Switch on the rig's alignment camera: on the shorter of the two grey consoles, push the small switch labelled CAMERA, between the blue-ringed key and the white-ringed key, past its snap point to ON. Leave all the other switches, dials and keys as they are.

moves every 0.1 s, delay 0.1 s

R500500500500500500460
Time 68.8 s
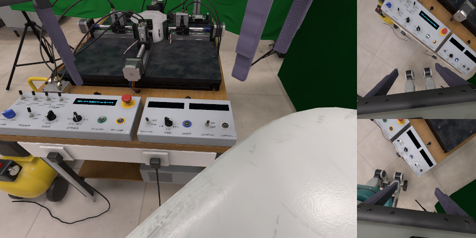C548 R539543323499600500574501567128e607504308 L443547302501600501575498566128e413497236

R499502500500499500460
R497506500500498500460e500498498
R495513501500497500460e500496497
R493519502500495500460e499499501
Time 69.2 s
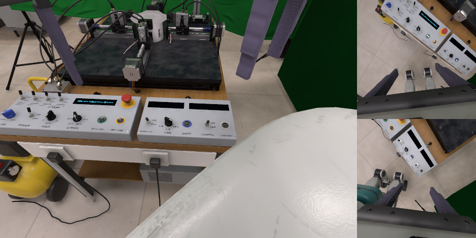C548 R538545323499600500573501568083e607503307 L443547302501600501575498566128e413497236

R491525503500493500460e498505507
R489530503500492500460
R488534502500491501464
R488536502500490501500
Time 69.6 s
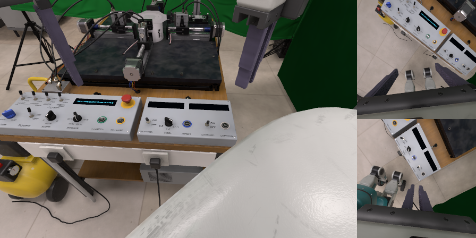C548 R534557324500600499565500576005e606505310 L443547302501600501575498566128e413497236

R487538503500489500500
R486538503500490500500e492509514
R487537502501490501500e492508512
R487535502501490501500e490502511
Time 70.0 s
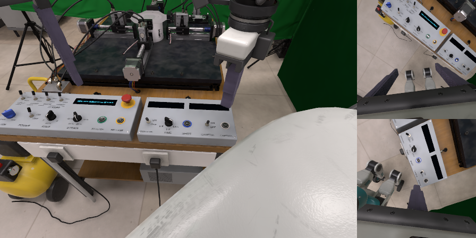C548 R528574325500600499552501585000e603509316 L443547302501600501575498566128e413497236

R489530502500492501500e490498509
R491526502500493501500e491498507
R493520502501494501500e492498506
R494513501e494499505
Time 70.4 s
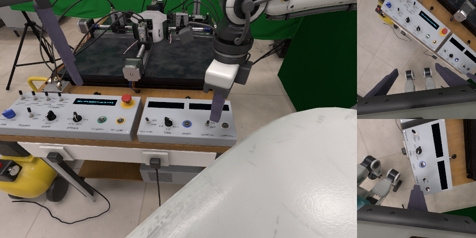C548 R524587326500600499541501591000e598508320 L443547302501600501575498566128e413497236

R496507500500498500500
R499502500500499500500
hold
R500500500
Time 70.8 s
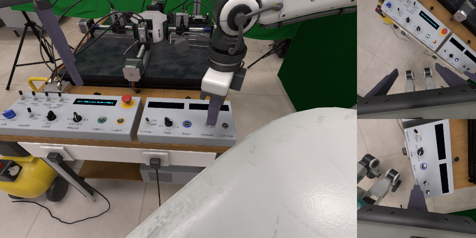C548 R523590326500600500539500592000e596507322 L443547302501600501575498566128e413497236

hold
hold
R500501501
R499504502
R498509502
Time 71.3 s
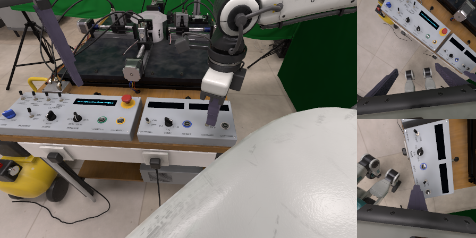C548 R522590327500600500539500592000e596507322 L443547302501600501575498566128e413497236

R498513503
R497515504
R497516504
R497513503
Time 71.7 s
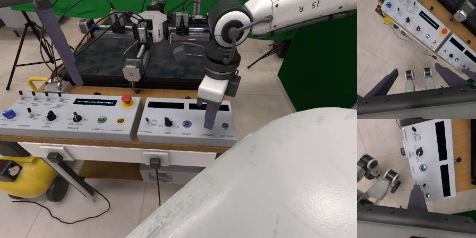C548 R521596328500600499539501592000e594507323 L443547302501600501575498566128e413497236

R498510502
R498506502
hold
hold
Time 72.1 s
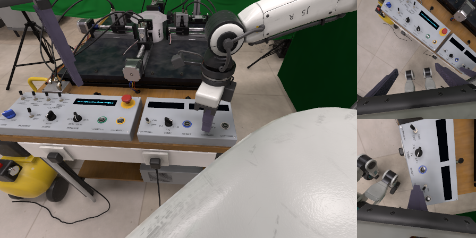C548 R521600329500600500539500592000e591507325 L443547302501600501575498566128e413497236

hold
R501500500
R501500502
R500500503
R500500504
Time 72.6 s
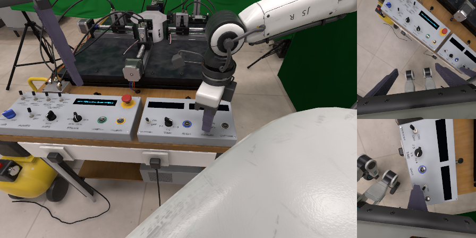C548 R521600329500600500539500592000e592507325 L443547302501600501575498566128e413497236

R500500506
R500500507
R500499506
R500499507
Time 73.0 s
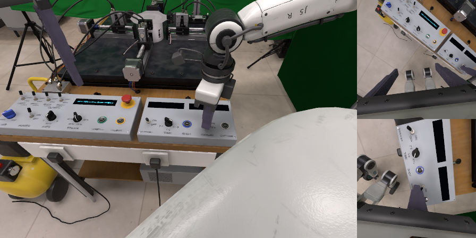C548 R521600332500600499539501592000e591507325 L443547302501600501575498566128e413497236

R500500508
R501500507
R501500504
R500500502
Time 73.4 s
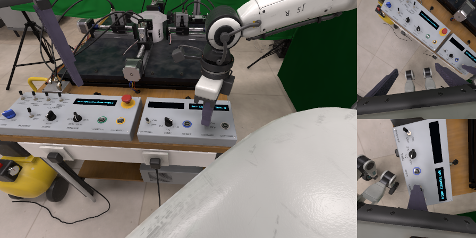C548 R521599334500600499539501592000e591507325 L443547302501600501575498566128e413497236

hold
R500500501
hold
hold
R499497499
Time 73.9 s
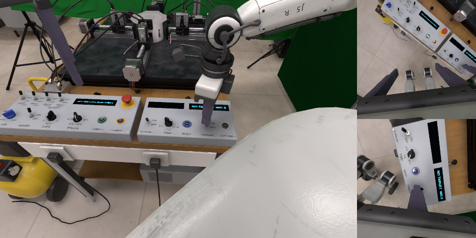C548 R521599335500600500539501592000e591507325 L443547302501600501575498566128e413497236

R499493498
R500487497
R500482495
R500477494
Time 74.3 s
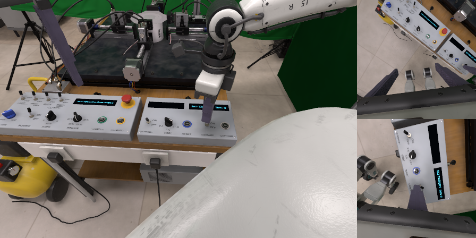C548 R521595334500600500539500592000e592507325 L443547302501600501575498566128e413497236

R500474493
R500471493
R500469492500500500540
R500469491500500500540
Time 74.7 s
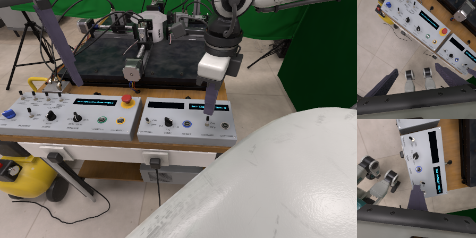C548 R521583331499600500539500592000e594504322 L443547302501600501575498566128e413497236

R500470491499500500540
R500472492499500500540
R500474493500500499540
R499477493500500499540
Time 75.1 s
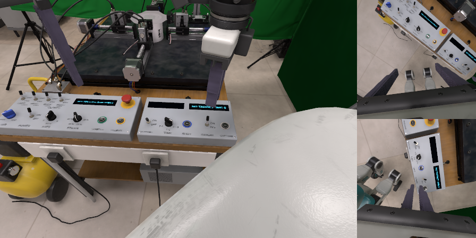C548 R521570327499600500539501592028e596501318 L443547302501600501575498566128e413497236

R500480494499500500540
R500486496499500500540
R500491498500500500540
R499496499500500500531
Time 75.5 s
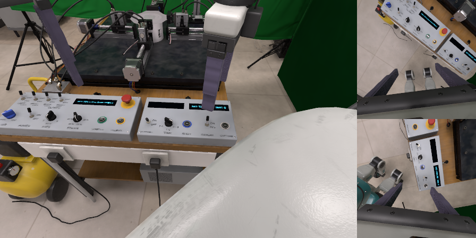C548 R521562325500600499539501592107e595497316 L443547302501600501575498566128e413497236

R500499500
hold
hold
hold
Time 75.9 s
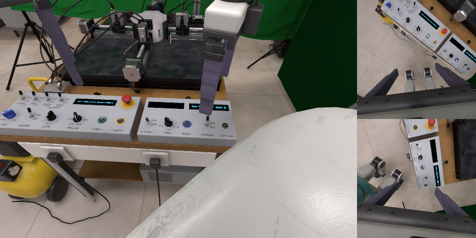C548 R521562325499600499539501592128e595497316 L443547302501600501575498566128e413497236

hold
hold
hold
hold
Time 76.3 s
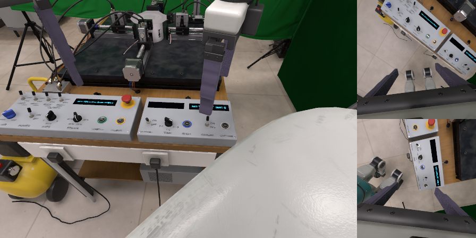C548 R521562325499600499539501592128e595497316 L443547302501600501575498566128e413497236

hold
